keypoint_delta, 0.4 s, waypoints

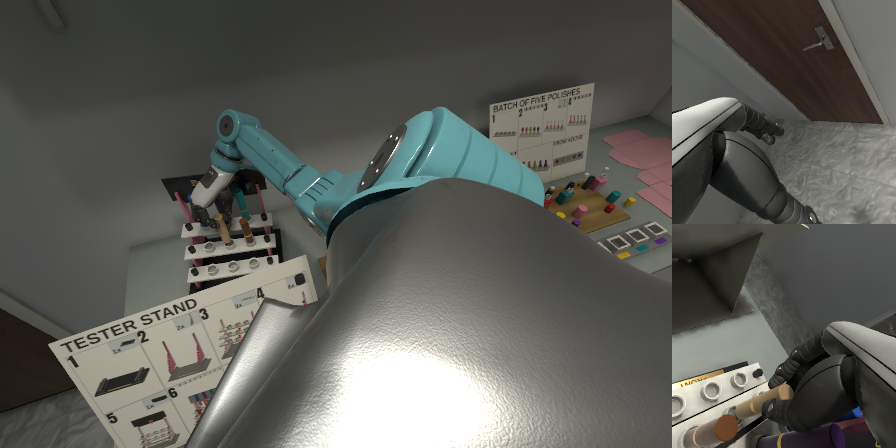R -274 551 482, -5 100 2, -76 -2 -65, 11, tips 15 32 124, 22 58 125, 4 59 125. L -475 199 -163, 0 100 0, 95 0 -32, 96, tips 15 12 123, 21 -106 124, 4 -106 125. Base. Head -71 50. Camera 750, 0 76 65, 100 0 0

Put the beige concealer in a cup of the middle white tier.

R498506499496500495513501510t501514496i499490496m500495498 L500500500 B500500500
